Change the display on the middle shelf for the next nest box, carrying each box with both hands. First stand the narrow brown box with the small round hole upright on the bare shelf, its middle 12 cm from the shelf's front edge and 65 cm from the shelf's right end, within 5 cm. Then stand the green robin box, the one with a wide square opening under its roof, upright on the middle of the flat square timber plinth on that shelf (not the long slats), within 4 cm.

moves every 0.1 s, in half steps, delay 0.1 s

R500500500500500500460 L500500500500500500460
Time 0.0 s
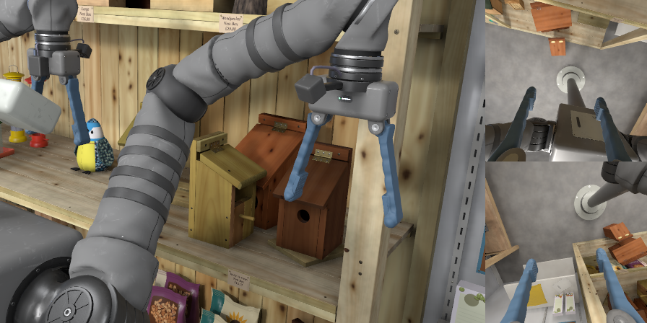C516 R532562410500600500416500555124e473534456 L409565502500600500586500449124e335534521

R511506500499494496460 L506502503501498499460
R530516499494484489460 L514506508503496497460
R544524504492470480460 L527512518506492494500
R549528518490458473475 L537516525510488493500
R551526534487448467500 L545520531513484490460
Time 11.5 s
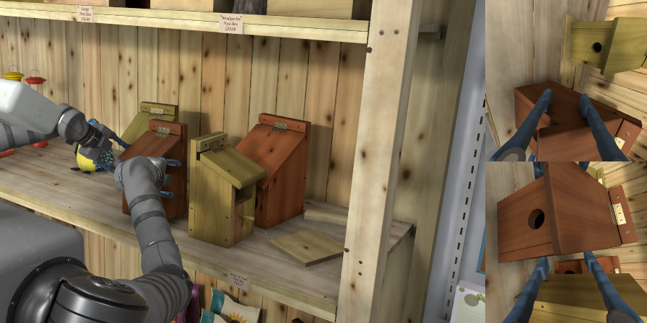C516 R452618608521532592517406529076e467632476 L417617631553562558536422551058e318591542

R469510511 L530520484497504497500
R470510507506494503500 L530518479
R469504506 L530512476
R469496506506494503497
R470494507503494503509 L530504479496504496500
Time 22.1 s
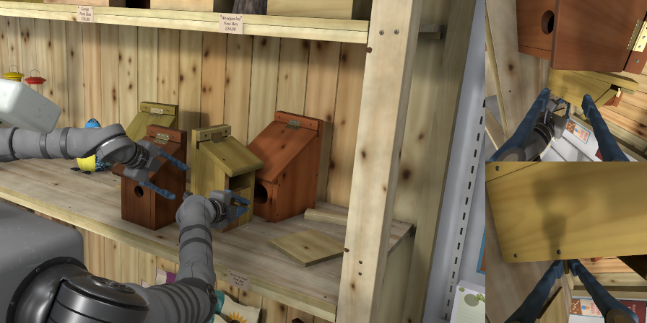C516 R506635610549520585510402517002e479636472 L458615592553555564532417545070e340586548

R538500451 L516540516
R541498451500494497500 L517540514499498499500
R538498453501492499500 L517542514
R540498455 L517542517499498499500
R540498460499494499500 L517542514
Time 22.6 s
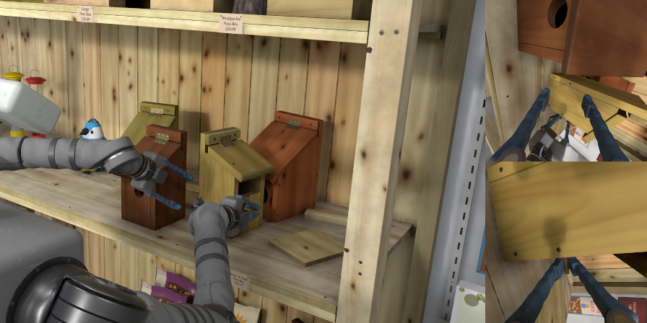C516 R513635600546519587509402517002e490644464 L462624595553556564531417546070e344590549

R540498463499494499500 L516538513
R537498469499494499500 L517532509501498499500
R531498475499496499500 L516526507
R524498482 L514518506
R517498489501498499500
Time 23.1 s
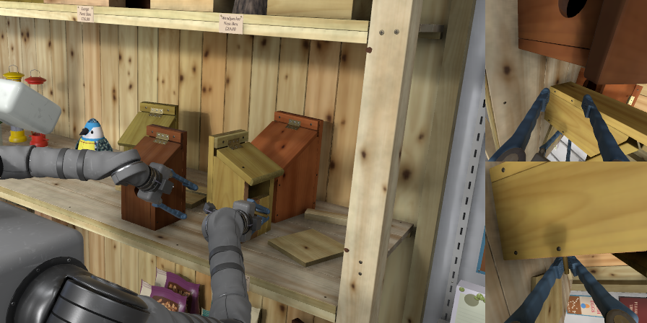C516 R519636594542520588509402518002e498648457 L465631597552555565530417547070e347595550

hold
hold
R501498499499500499500
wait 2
R504500499500502500539 L508500508
R506500497 L516502518
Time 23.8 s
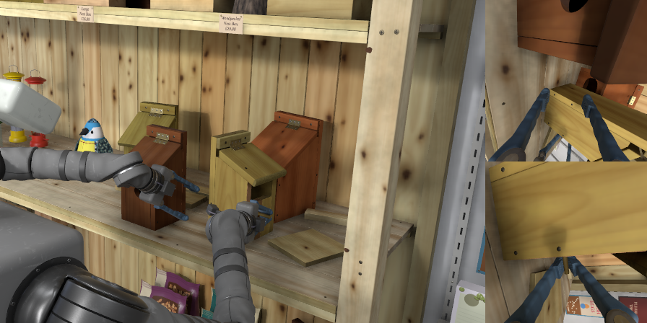C516 R521635593542519589508402517001e500648455 L466632598552555565530417547070e348595550

R507502496499506501500 L528506531500502503500
R503504497497506503500 L534510540
R501504499497508503500 L540512545503504503500
R500504500499508501500 L541512550501504501500
R499504499499508501500 L544512552501506501500
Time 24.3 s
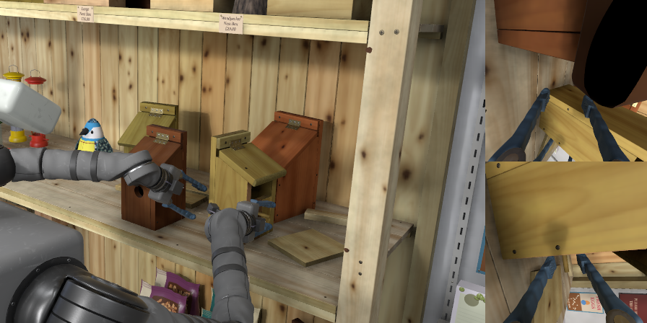C516 R522636592545521587510402518045e499648456 L471633604552556564531417546070e355596550

R499504499500508503500 L545510554503506500500
R499504499500508503500 L542512554
R499504499499508501500 L540510551504504499500
R493504501499506501500 L534508542
R490502504499504501500 L531506528503504497500
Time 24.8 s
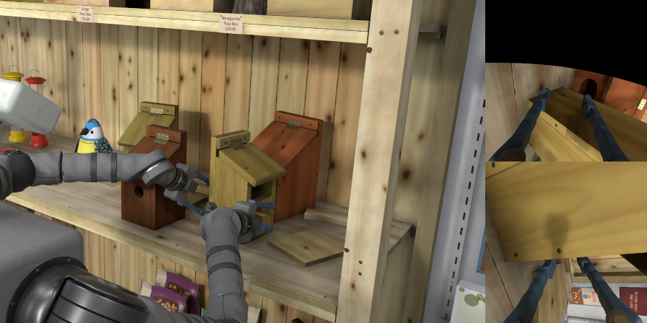C516 R522636592549522584513402518045e496648458 L481636616554555563534417544070e366599549

R482500510 L530504507501504499500
R476498513 L530502490501504499500
R469498514501496501500 L531498475500506497500
R470494513501494501500 L531492469500508497500
R467478513 L534476469
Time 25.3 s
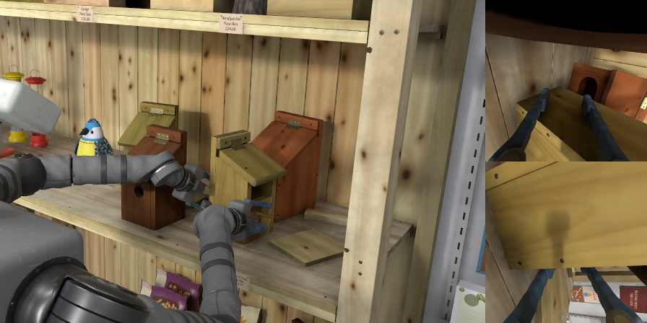C516 R519637593551523583514403518045e493647460 L486637619556554563534416543070e372600549

R466458514501494499500 L535458468501508496500
R466444511 L534444466
R466438511503494497500 L534440463
R470450504 L537448458
R475458500501496499500 L540456452500510494500e510476499
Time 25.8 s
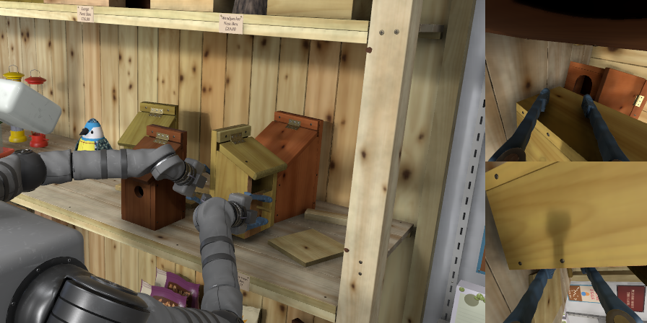C516 R519631593552523583514403518045e494645461 L486631618556554563534416543070e372597549

R476466496 L542462446
R476472496 L542468446
R473478501 L540476455500510494500
hold
hold
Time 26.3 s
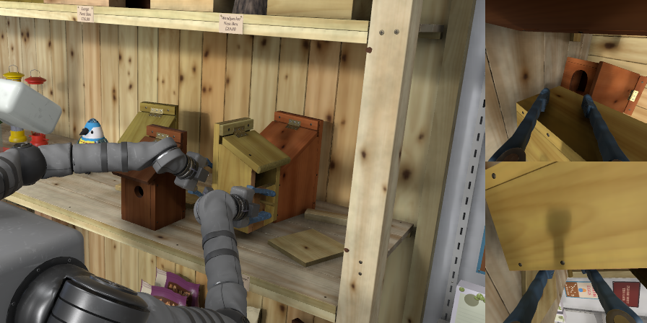C516 R521626590553523581514403518045e497644460 L488626615556554563533416543070e372594549

L533486468
hold
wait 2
R476488504501494499500 L542486458
R489486492 L555484445500510494500
R506486477 L571482432
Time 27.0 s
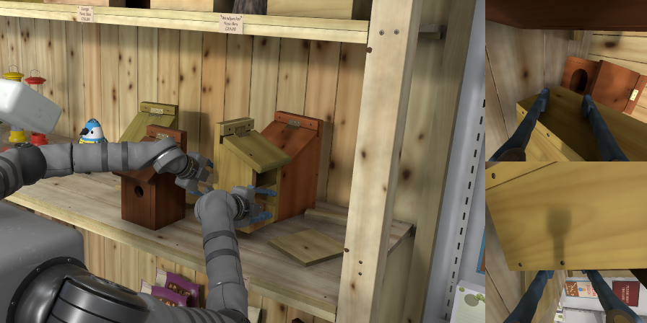C516 R522626589554523581513403518045e497645460 L489626614556554562533416543070e372594549

R520488472501494499500e535506473 L582480424499510493500
R533490468500496500500 L592480419
R541492465 L600480417500512494500
R547492465500498500500 L612482419
R552492468 L622484424501512496500
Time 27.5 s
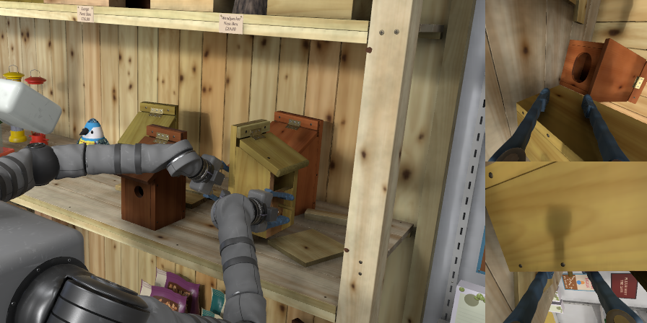C516 R534625579556523580514403519045e505646453 L501625604558554561533416543070e381593547

R557494475501498499500 L626486431
R558494482 L626488434501512496500
R555496487501498499500 L619492438
R548500494 L613496444
R540504500501496499500 L603500448
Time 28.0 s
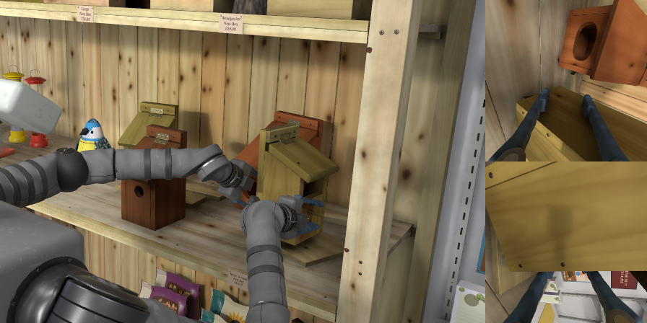C516 R553626571559523577514403518045e513646445 L521626597558555560535416542070e400593539

R531508506503496500500 L591504452
R516512510 L575508456501510496500
R499514513 L561510459
R483516517 L547512462
R473516518 L537514463
